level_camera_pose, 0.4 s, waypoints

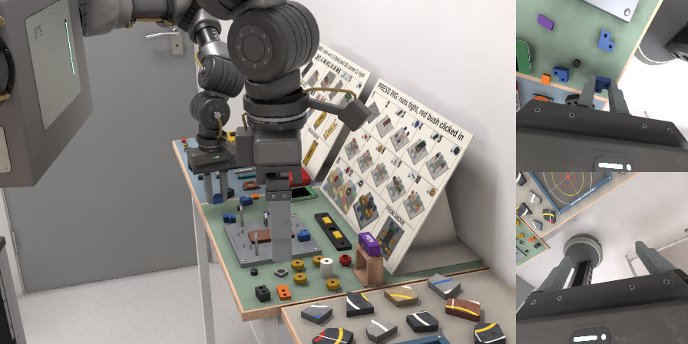R 9 356 694, 0 100 0, -2 0 -100, 110. L -127 661 1436, 0 100 0, -93 0 -37, 23. Base. Camera 699, -2 39 92, 100 5 0
R502589423500600500498500400110 L468665609500600500407500463023 B500500500

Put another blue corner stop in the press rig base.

L482662600500600500432500427000
